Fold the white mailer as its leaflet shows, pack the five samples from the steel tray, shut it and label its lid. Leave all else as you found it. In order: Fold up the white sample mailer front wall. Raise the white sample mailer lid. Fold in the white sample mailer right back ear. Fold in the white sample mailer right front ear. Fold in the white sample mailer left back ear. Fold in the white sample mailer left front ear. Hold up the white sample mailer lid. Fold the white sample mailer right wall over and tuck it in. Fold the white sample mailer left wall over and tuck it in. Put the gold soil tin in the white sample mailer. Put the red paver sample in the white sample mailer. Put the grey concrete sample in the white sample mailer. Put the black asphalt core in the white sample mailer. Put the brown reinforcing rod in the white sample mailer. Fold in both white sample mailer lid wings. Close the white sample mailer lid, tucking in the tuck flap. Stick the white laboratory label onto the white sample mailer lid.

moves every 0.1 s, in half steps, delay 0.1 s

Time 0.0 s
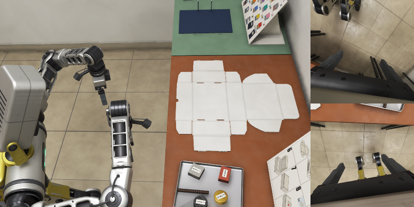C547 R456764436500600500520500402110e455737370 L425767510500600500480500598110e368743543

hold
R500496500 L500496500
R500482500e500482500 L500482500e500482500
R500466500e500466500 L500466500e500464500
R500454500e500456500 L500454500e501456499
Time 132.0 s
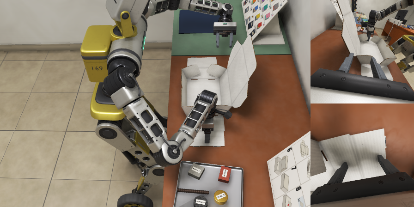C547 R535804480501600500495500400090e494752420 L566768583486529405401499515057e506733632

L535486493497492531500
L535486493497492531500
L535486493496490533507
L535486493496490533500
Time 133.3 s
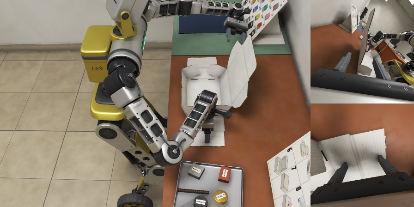C547 R535804480501600500495500400090e494752420 L578763579487519403407463505064e517734620

L497512458e484520504
L499510459
L499510459
L497510458
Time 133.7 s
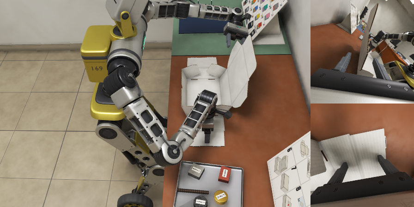C547 R535804480501600500495500400090e494752420 L577765570487519403407463505064e514737621

L496510459
L496510462500500500496e492520497
L492506469500500497500
L486502477500500494494
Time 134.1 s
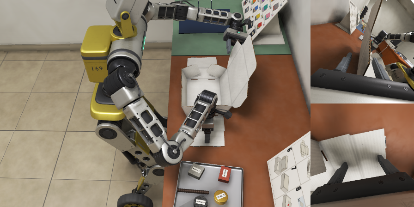C547 R535804480501600500495500400090e494752420 L574766561487520403407464505054e512741621

L480496489499500493500
L476496493499500490493
L475496494500500489500
L475496494499500487490
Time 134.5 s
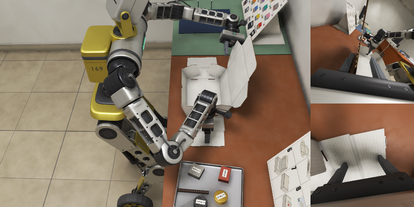C547 R535804480501600500495500400090e494752420 L569765560489520403405471505047e506741626

L475496497499500482500
L475496500499500479491
L476498501499500479500
L476500501500500477489
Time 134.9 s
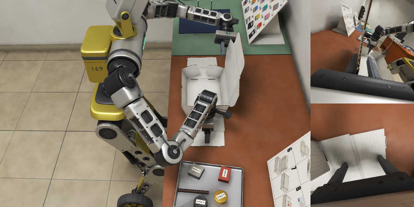C547 R535804480501600500495500400090e494752420 L563764560492521402401485505028e499741632

L476500501499500476500
L479500501497500477482
L487500501499502484500
L496500501500502492500
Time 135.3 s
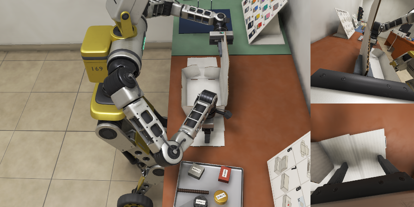C547 R535804480501600500495500400090e494752420 L559764560495521402400502505002e494740635

hold
hold
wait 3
R499508496499500501493
R497492492499500501486
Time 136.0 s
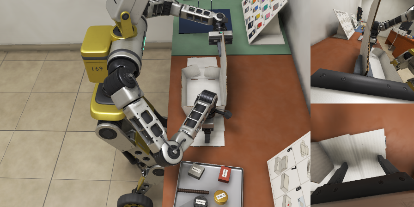C547 R535804480500600500495500400082e494752420 L559764560495521402400503506002e494741635

R496474490
R497460492500502500493
R499462490501502501500
R499466487507500501488
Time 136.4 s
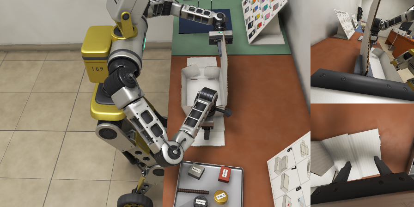C547 R534797477499600500495500400069e495750418 L559764560495521402400503506002e494740635

R499476479517500500500
R500486469527500499489
R502490465530500499500
R502488465533500499489
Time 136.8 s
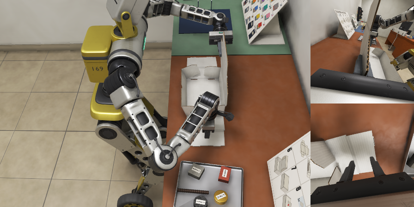C547 R534792471500599517495517402046e486745408 L559764560495521402400503506002e494740635

R502488465533500499500
R500488463533500499489
R500490466533500499500 L500502506494500500500
R502494467533500499490 L500500514490500501500
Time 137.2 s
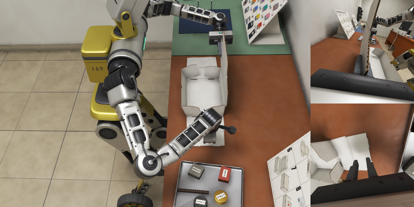C547 R534790464501591541495541409024e474738400 L559764561495520402400503506002e494741635

R502504470531500497500 L500500517489500500500
R502514473531502497486 L501500516489500500500
R503518475533502499500 L501500516489500500500e494518491
R503520477531500500500 L501502516487500501500e494522489
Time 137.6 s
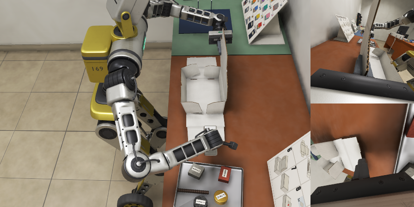C547 R534792458503579562495562421000e467736397 L559764564495511401400503505002e493743634

R500520492525500497500 L501502516489500500500e496518490
R503518511520498497500e484556527 L501502513489500500500e497514492
R501516513514500500500e480578539 L499502510492500500500e496512493
R499512504e484550527
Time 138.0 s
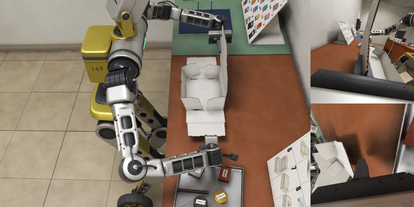C547 R535795458503568574496574432000e464746402 L559764567495504400400503505002e492746632

R499504499
R500500500500500500500
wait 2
R501502513
R503502523
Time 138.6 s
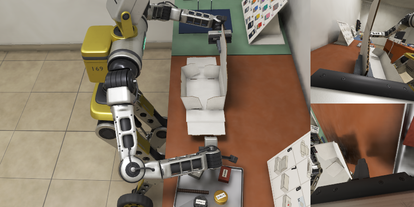C547 R535796458504567574496574433000e463748403 L559764567495504400400503505002e492746632

R503500528501500499500
R501500527
R501500527
R503498525 L501500499
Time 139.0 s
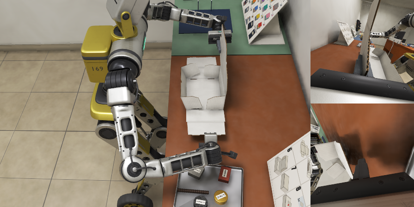C547 R535796464504567574496574433000e464750404 L559764567495504400400503505002e492746632

R501500516500498500500 L500500492504500501500
R500500506 L500500486508500500500
L500502483510500499500
L500502483508500500500
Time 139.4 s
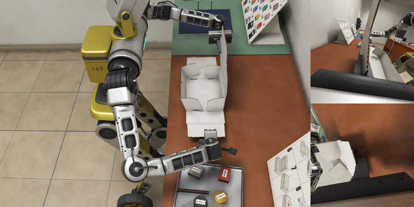C547 R535796467503567574497574433000e465751405 L559764565495509401400503505002e492745633

R500498500 L499502482508500500500
R500494500 L499502482510500499500
R500492500 L499502482511500500500
R501492501 L499502484511500500500
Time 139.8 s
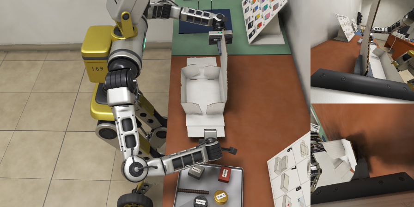C547 R535795467503567574497574433000e465750405 L559764561495518402400503505002e493744634

R501486504 L499500490
R501482510 L500500497
R501480513
R500480514
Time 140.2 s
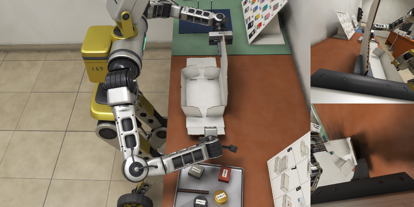C547 R536792468503567574497574433000e466750404 L559764560496520402400503505002e493743634

R500480514
R501482513
R500482514
R500482517
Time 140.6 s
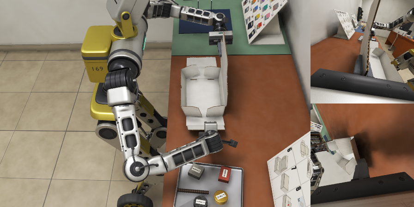C547 R536788471503567574497574433000e467749404 L559764560496521402400503505002e493743634

R500484517
R501484518
R501486518
R501486518
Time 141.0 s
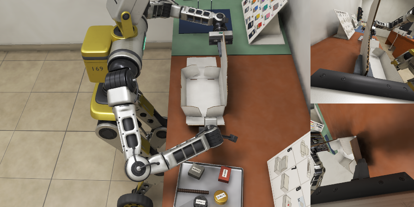C547 R536784475503567574497574433000e468749405 L559764560495521402400503505002e493743634

R501492513
R500498506
hold
hold
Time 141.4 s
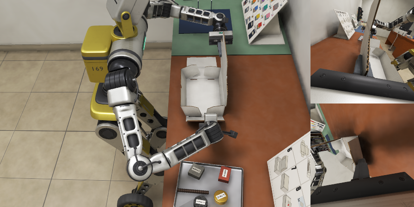C547 R536783477503567574497574433000e469749405 L559764560495521402400503505002e493743634

R500496508499500499514
R503490517496500499519
R503488523
R501490521494502500509
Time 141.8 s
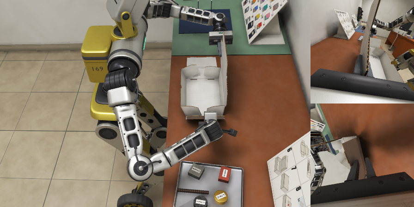C547 R536781479504568573497573432019e471750406 L559764560495521402400503505002e493743634

R501490521494502500500
R501492521494500500509
R501492521493500501500
R503490520492500500508
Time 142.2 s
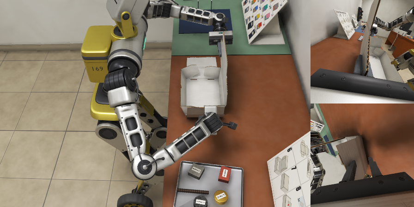C547 R536779483504571570497570429037e474750407 L559764560495521402400503505002e493743634

R503492520492500500500
R501492521493500501505
R500494523492500500500
R501494521492500500506
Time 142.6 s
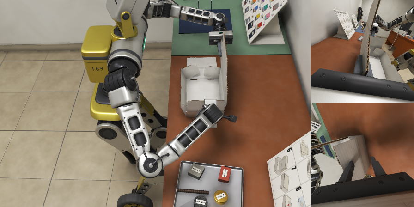C547 R537777488504575565496566425049e479751410 L559764560495521402400503505002e493743634

R500496523492500500500
R501496521490500501505
R501496521490500501500
R501496521490500499500
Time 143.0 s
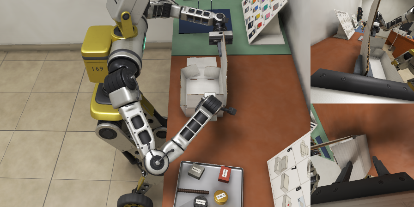C547 R537777493503580560496560420060e485752413 L559764560495521402400503505002e493743634

R500496523490500499500
R500496523490500501508
R501496521490500501500
R501498521490500501500
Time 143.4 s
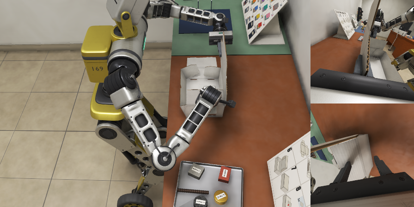C547 R537776497503585553496553415068e491752417 L559764560495520402400503505002e493743634

R501500521492500500500
R501502524492500500500
R501504524492500500500
R501506524492500500500
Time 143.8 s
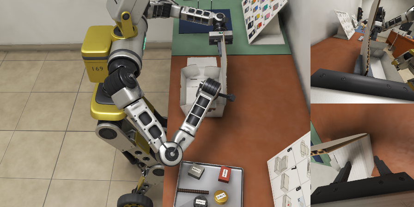C547 R537776502503588547496547412068e496753422 L559764560495521402400503505002e493743634

R501510521492500500500
R500514520493500501500
R500518517494500500500
R501518516494500500500
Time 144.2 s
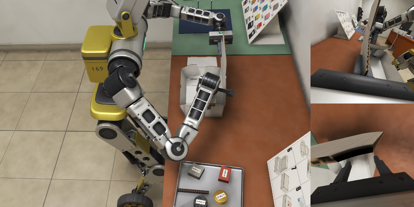C547 R538778506502591541495541409068e500753427 L559764560495521402400503505002e493743634

R501512510
hold
hold
R497506503500502500500
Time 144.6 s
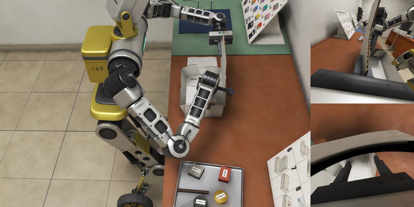C547 R538780508503592539495539408068e501754428 L559764560495521402400503505002e493743634

R496512504500504500497
R496516504499502501500
R499516501
R500518500496500501500
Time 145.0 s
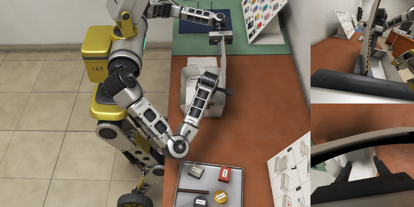C547 R537782508503592539494539408065e500754429 L559764560495521402400503505002e493743634

R499520499496500501496
R499522496493500501500
R499524493490500501500
R500526492489500503500
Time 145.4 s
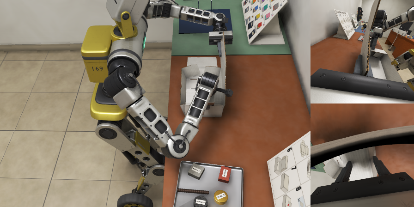C547 R537784509503593538494538408062e500755429 L559764560495521402400503505002e493743634

R499530490489500503495
R499532490489500503500
R499538487487500504500
hold
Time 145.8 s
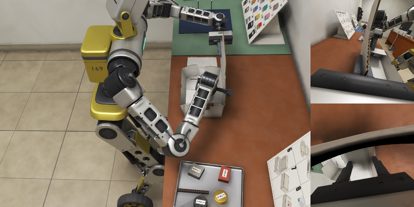C547 R537785509503593536494537407060e501755430 L559764560496521402400503505002e493743634

hold
R499534484486502503500
R499534484
hold
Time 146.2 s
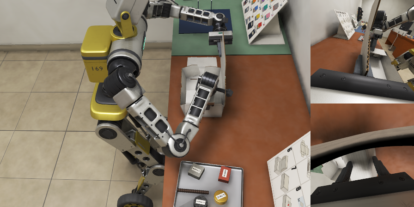C547 R537785510503593536494537407060e501755430 L559764560496521402400503505002e493743634

hold
hold
R500526486489500503500
R499520487492500503500
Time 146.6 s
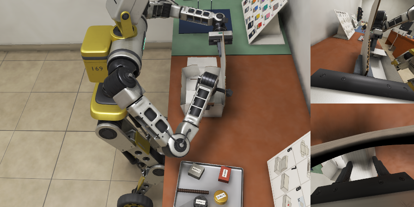C547 R537785510503593536494536407060e501755430 L559764560496521402400503505002e493743634

R500514489492502503500e497506506
R500508492493502501500
R500504494496500501500
R501500496499500501503
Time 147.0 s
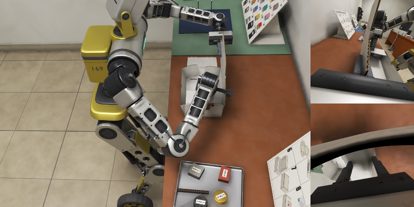C547 R537785509503593537494537407058e500756430 L559764560495521402400503505002e493743634

R500494497
R501490499500502500500
hold
R500498500
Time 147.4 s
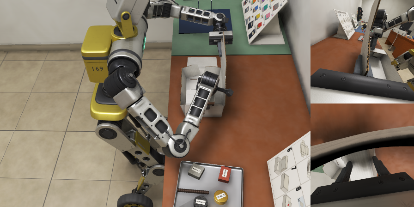C547 R538783509503593538493538408061e501755430 L559764560495521402400503505002e493743634

hold
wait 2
R500504500
R500508500
R500510500
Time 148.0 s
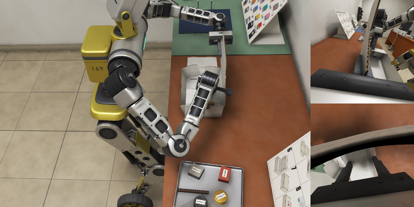C547 R538783509503593538493538408061e500755430 L559764560495521402400503505002e493743634

R500512500
R500512500500498500500
R500512500
R500512500
